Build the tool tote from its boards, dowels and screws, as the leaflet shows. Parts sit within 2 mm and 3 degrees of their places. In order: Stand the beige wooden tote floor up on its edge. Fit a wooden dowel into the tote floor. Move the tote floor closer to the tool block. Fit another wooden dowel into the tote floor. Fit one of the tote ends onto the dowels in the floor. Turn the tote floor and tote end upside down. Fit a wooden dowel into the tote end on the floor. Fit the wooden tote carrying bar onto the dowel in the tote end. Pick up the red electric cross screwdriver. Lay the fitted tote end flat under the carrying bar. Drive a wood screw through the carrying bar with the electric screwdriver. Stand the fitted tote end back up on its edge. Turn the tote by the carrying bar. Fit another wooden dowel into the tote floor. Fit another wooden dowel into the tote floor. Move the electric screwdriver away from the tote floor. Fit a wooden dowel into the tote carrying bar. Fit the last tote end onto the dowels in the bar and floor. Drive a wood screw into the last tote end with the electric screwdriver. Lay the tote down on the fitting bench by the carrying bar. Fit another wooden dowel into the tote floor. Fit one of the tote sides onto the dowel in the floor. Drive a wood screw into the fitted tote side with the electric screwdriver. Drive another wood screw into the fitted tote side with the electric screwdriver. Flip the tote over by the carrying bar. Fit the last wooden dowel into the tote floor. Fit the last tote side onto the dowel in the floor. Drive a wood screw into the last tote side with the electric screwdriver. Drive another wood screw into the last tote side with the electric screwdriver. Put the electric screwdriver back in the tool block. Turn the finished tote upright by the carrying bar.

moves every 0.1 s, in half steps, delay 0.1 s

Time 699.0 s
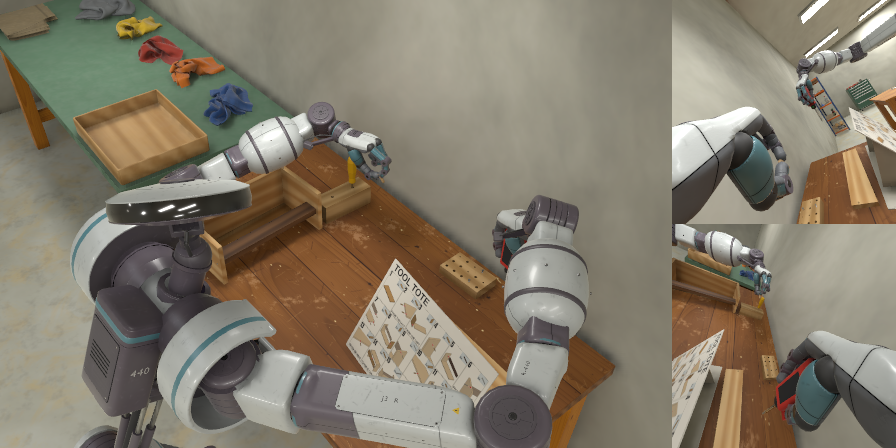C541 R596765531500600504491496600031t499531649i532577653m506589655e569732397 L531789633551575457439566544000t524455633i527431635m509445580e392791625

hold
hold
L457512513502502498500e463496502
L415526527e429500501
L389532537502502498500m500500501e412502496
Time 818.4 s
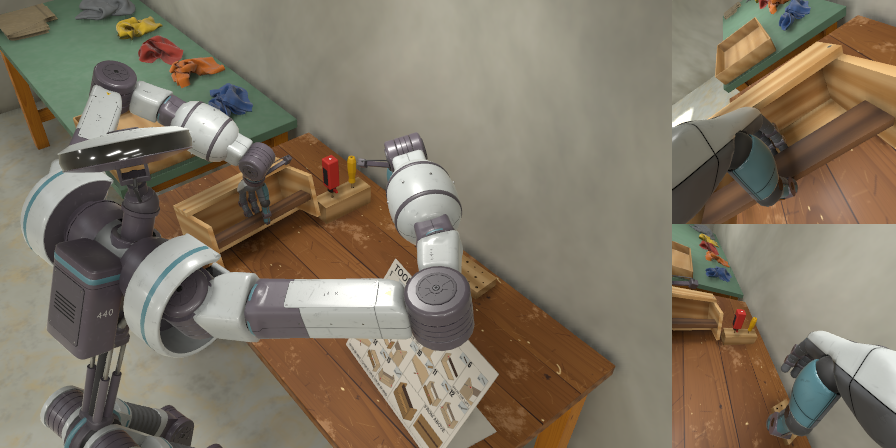C541 R539770595502600505517495598074t521510653i530605655m506605654e546723452 L438838650519596478563471428043t522474653i531411654m506410655e345732663

L487476514486500487500
L486478516486500487500
L486480516486500487500t506452481
L483482518484500486500e438500489
L483480518484500486500
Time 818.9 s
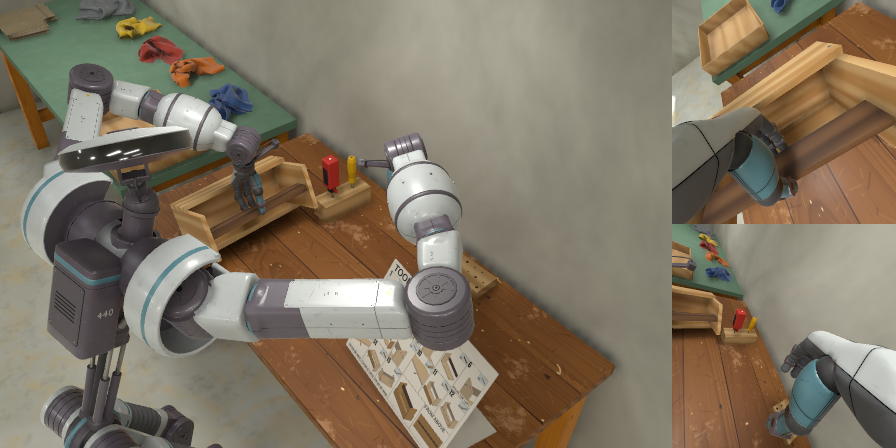C541 R539771595502600505517495598074t521510653i530605655m506605654e546723452 L435833654528590466559456432043t522474653i531411654m506410655e329733662

L483482518484500486500
L484484516486500487500
L483486518486500487500
L483486518484500486500
L483488519484500486500
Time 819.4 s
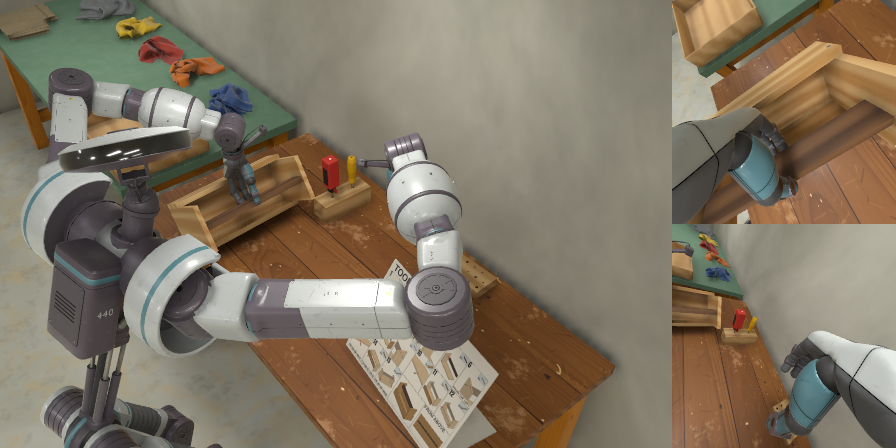C541 R539771595502600505517495598074t521510653i530605655m506605654e546723452 L431829658538581456553442438043t523474653i531410654m506410655e316734659

L483488519484500486500
L481490519484500486500
L483492518486500487500
L490494511491500490500
hold
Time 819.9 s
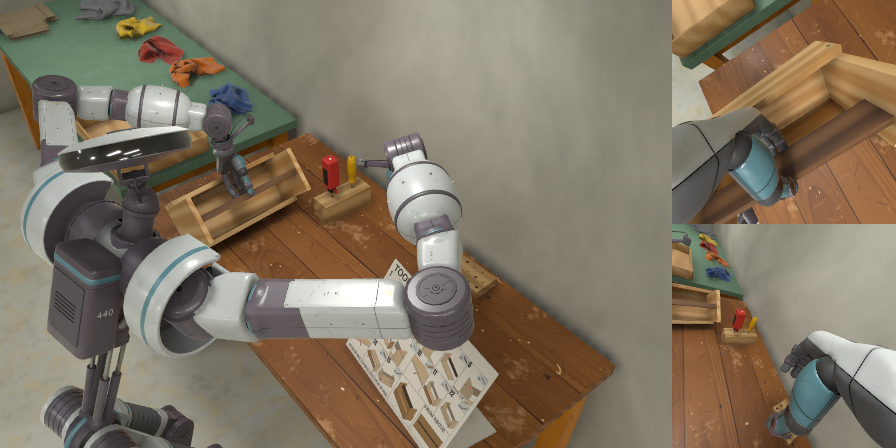C541 R539771595502600505517495598074t521510653i530605655m506605654e546723452 L427826663546571446546430446043t523474653i531410654m506410655e306738655

hold
hold
hold
L494498506494500494500
L484496516487500489500
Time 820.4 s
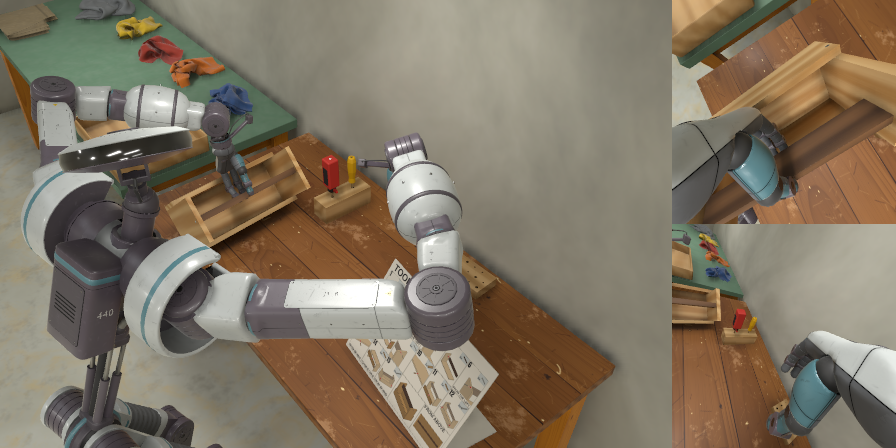C541 R539771595502600505517495598074t521510653i530605655m506605654e546723452 L427825664547569445545428447043t523474653i531410654m506410655e304738655

L478496522484500486500
L480498523484502486500
L480498523486502487500e476508490
L480500523486500487500e478504490
L480502523486500487500
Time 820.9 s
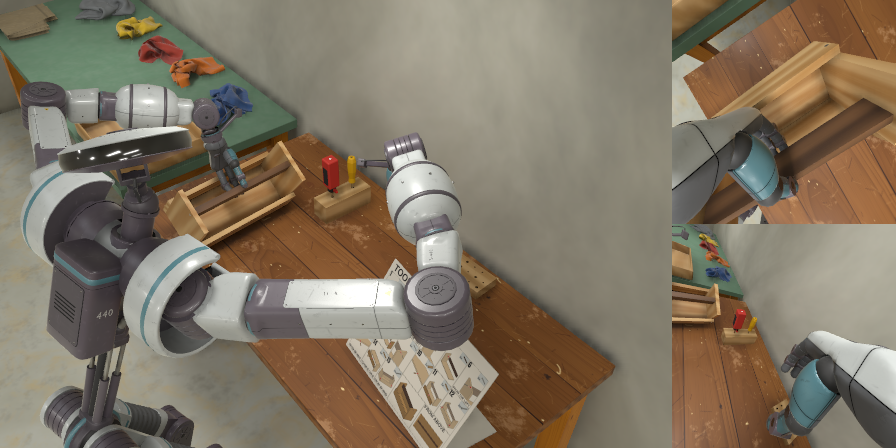C541 R539771595502600505517495598074t521510653i530605655m506605654e546723452 L422824669553558438537418456043t523474653i531410654m506410655e298741652

L480502523484500486500
L480504523483500488500
L480506523485500488500
L482506521486500487500
L483508519486500487500
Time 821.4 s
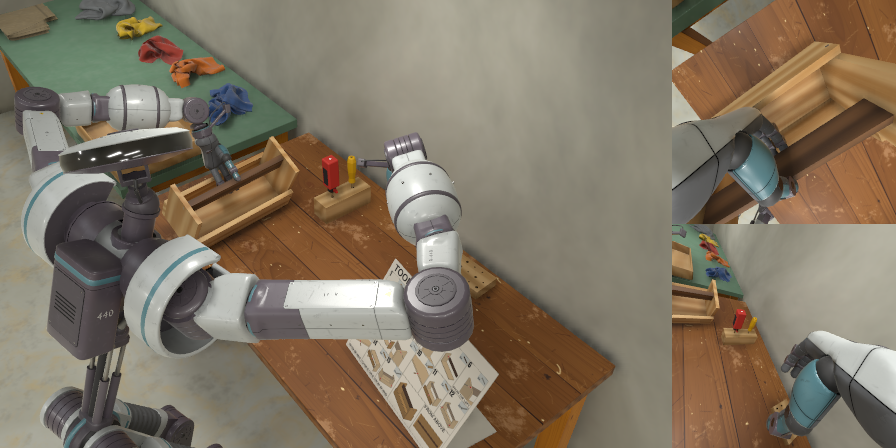C541 R539770595502600505517495598074t521510653i530605655m506605654e546723452 L416824676559544432529410467043t523474653i531411654m506410655e294743650

L482510521486500487500
L482510521485500488500
L483512519483500488500
L483514519483502488500
L483514519486502487500
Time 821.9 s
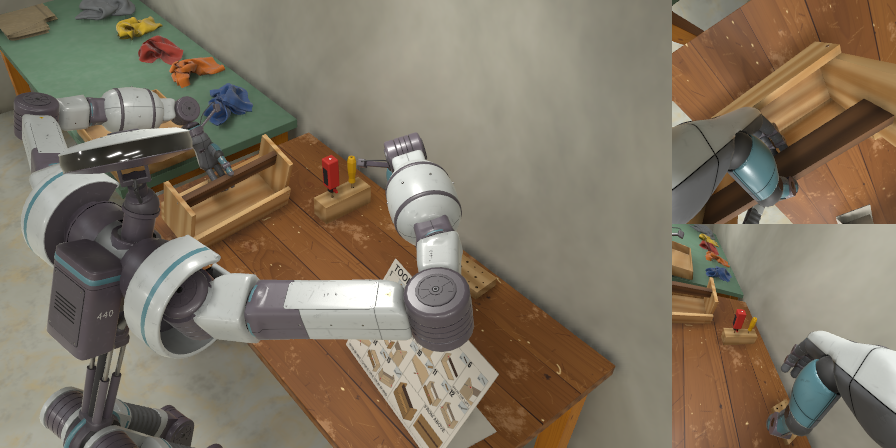C541 R539770595502600505517495598074t521510653i530605655m506605654e546723452 L411825681563528427518404479043t523474653i531411654m506410655e292747649

L485514518486500487500
L488514515485500488500
L488514515486502491500
L489512513489502490500
L487510513489500490500e511508504
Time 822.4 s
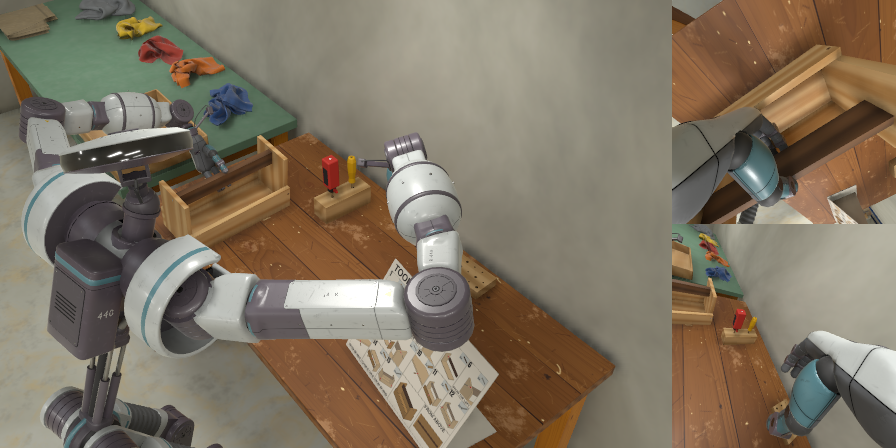C541 R539771595502600505517495598074t521510653i530605655m506605654e546723452 L407828687564512424508401490043t523473653i531410654m506410655e294751650

L488510511490500492500
L490508509490500492500
L494506506491500495500t504454482i498534489
L497502503495500496500
L497500501
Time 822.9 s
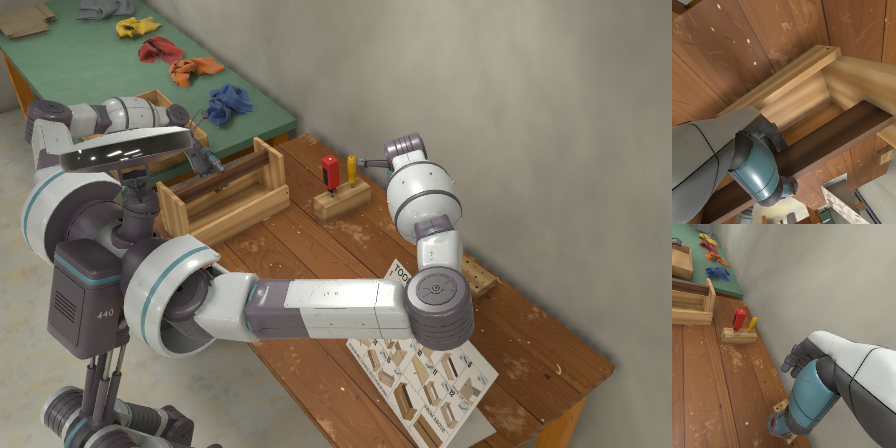C541 R539771595502600505517495598074t521510653i530605655m506605654e546723452 L404830690565501424500400499043t523473653i531409655m506409655e297754652

hold
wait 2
L498500499
L501500498499500502500
hold
hold
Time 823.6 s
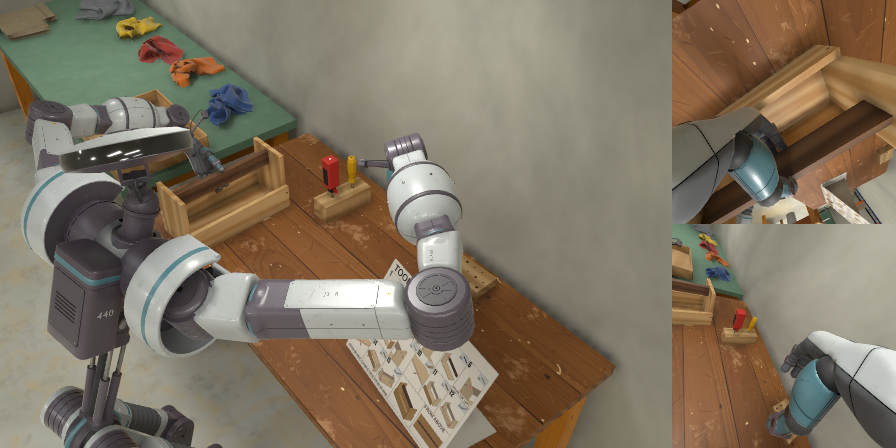C541 R539771595502600505517495598074t521510653i530605655m506605654e546723452 L404830690565501424500400499043t522473653i530410655m506409655e297754652

L498504499
L498508499
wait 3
L500500500500500500500
hold
hold
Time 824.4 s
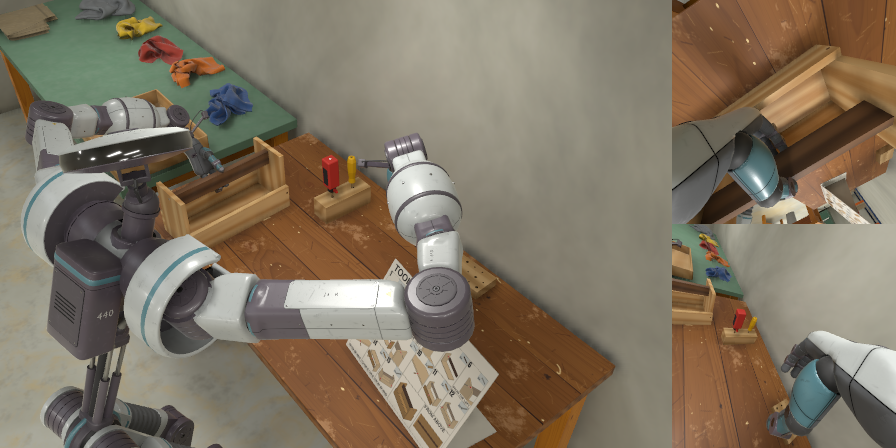C541 R539771595502600505517495598074t521510653i530605655m506605654e546723452 L404830690565501424500400499043t522474653i530411655m506410655e298755652

hold
Lt502469492i499520495m501511496
Lt500495499i500504499m500502499
Lt500501500i500499500m500499500
hold
L500500500t500500499i500499500m500499500
Lt500500499m500499500
Lt500503500i500496500m500496500
Lt500507501i500492500m500493500
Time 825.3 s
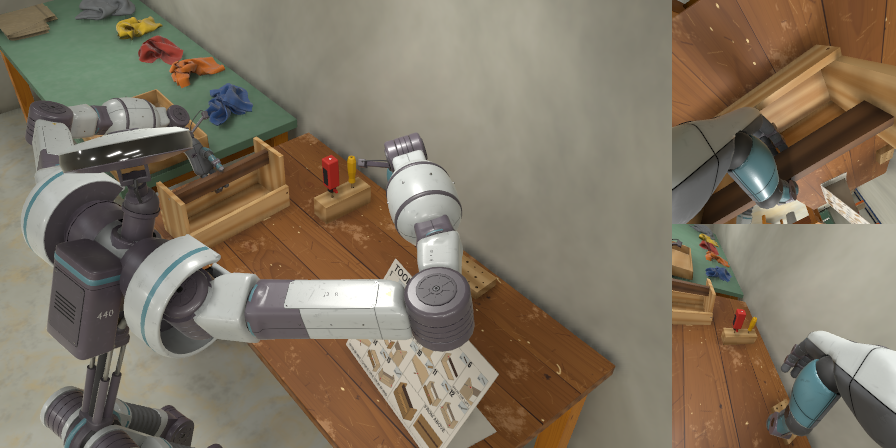C541 R539770595502600505517495598074t521510653i530605655m506605654e546723452 L404830690565501424500400499049t522477652i530408655m506408655e298755652

Lt500509501i500489500m500491500
Lt499509501i500489500m500490500
Lt499505500i500494500m500494499
Li500499500m500498500
hold
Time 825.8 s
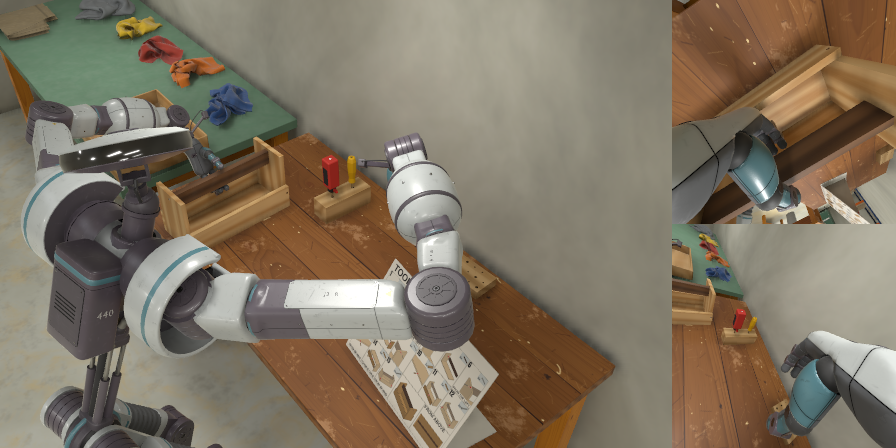C541 R539770595502600505517495598074t521510653i530605655m506605654e546723452 L404830690565501424500400499071t521487654i530395655m506396655e298755652

hold
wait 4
L490502511499500502500
L476502526
L464498538
L457488546
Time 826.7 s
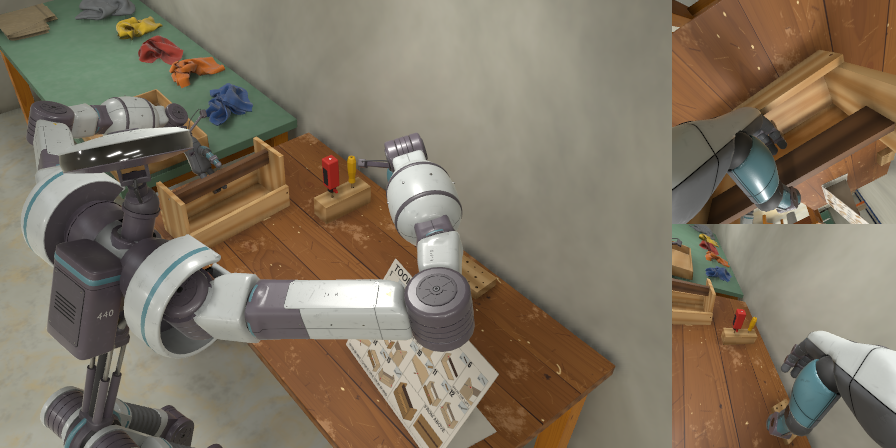C541 R539771594502600505517495598074t521510653i530605655m506605654e546723452 L401831694565501424501400499070t521488653i530397655m506397655e298755652

L455466550
L458442549e503482503
L469418536e496470501
L480404523
L487408513
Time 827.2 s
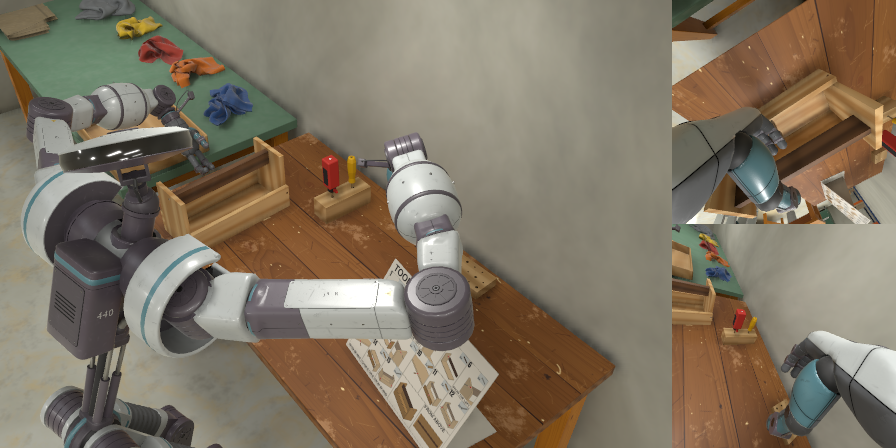C541 R539770595502600505517495598074t521510653i530605655m506605654e546723452 L391817705566501424501400499070t521488653i530397655m506397655e298752652

L490420509
L495440509
L496460507
L497482503
hold
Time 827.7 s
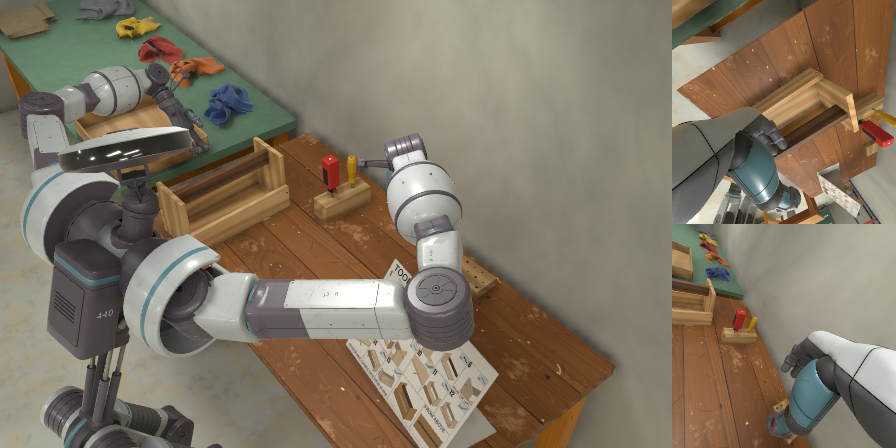C541 R539771595502600505517495598074t521510653i530605655m506605654e546723452 L389801707565502424501400499070t521488653i530397655m506397655e295747651

L500500500
hold
hold
hold
hold
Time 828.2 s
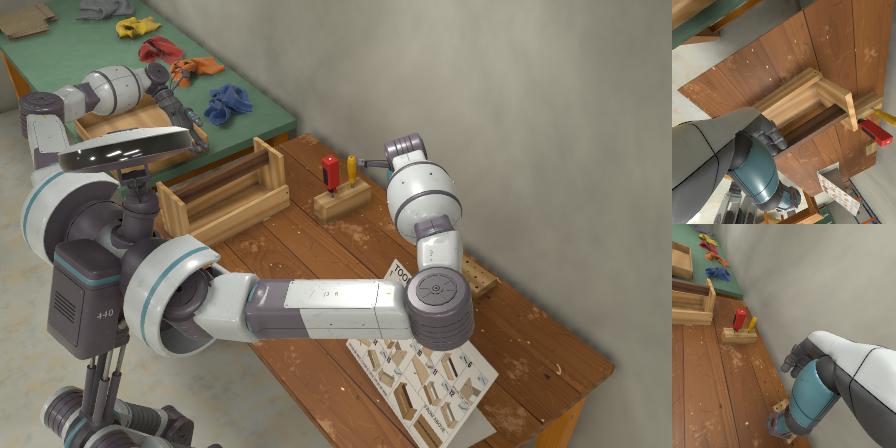C541 R539770595502600505517495598074t521510653i530605655m506605654e546723452 L389801707565501424501400499070t521488653i530397655m506397655e295747651

hold
hold
hold
hold
hold
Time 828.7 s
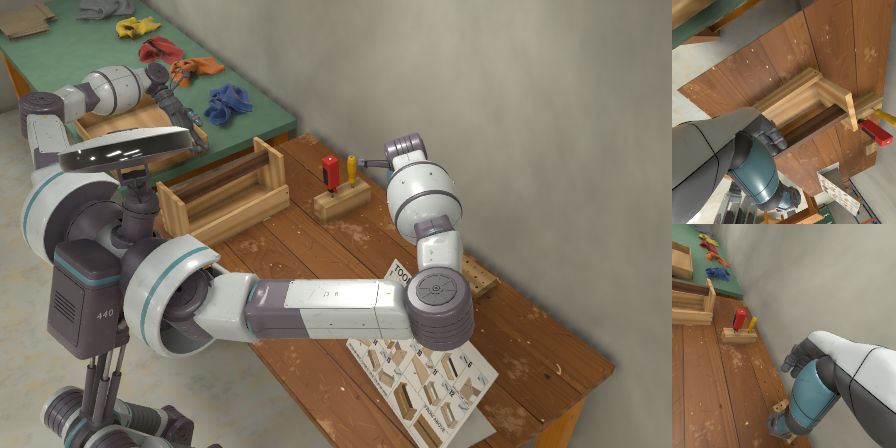C541 R539770595502600505517495598074t521510653i530605655m506605654e546723452 L389801707565501424501400499070t521488653i530397655m506397655e295747651

done
